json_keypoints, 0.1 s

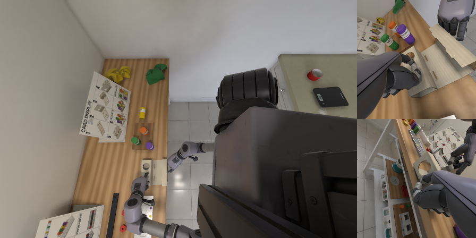R 204 -73 877, 20 -1 -98, 55 83 11, 0, tips 33 78 94, 26 107 122, 5 40 64, -11 38 59, -27 36 55. L 350 72 945, -4 15 -99, -27 95 15, 0, tips 33 -78 95, 27 -111 121, 5 -40 64, -11 -37 59, -27 -36 54. Base. Camera 167 -53 1854, 5 -33 -94, -99 -14 0
{"right": {"points": [179.6, -71.9, 994.5, 198.1, -81.1, 875.8, 209.0, -64.4, 878.0], "thumb": [32.9, 77.7, 94.0], "index": [26.2, 107.4, 122.2], "middle": [5.0, 40.1, 63.8], "ring": [-11.3, 37.8, 58.8], "little": [-26.9, 36.3, 54.8]}, "left": {"points": [355.0, 55.0, 1063.8, 347.5, 82.0, 946.7, 352.8, 62.9, 943.7], "thumb": [32.9, -78.3, 94.8], "index": [26.5, -110.7, 121.0], "middle": [5.0, -40.4, 63.9], "ring": [-11.2, -37.0, 58.7], "little": [-26.9, -36.3, 54.2]}, "base": [0.0, 0.0, 0.000]}

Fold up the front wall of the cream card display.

{"right": {"points": [193.1, -72.7, 1003.2, 207.1, -81.5, 883.9, 218.3, -65.1, 885.7], "index": [27.2, 113.6, 119.7], "middle": [5.0, 39.4, 64.7], "ring": [-11.3, 37.8, 59.0], "little": [-26.9, 36.3, 53.8]}, "left": {"points": [349.6, 50.5, 1051.2, 340.4, 84.0, 935.9, 345.4, 65.1, 931.8], "thumb": [32.9, -78.4, 94.9], "index": [25.5, -104.6, 123.0], "middle": [5.0, -40.6, 63.7], "ring": [-11.0, -37.1, 58.6], "little": [-26.8, -36.3, 54.1]}, "base": [-0.1, -0.1, 0.000]}
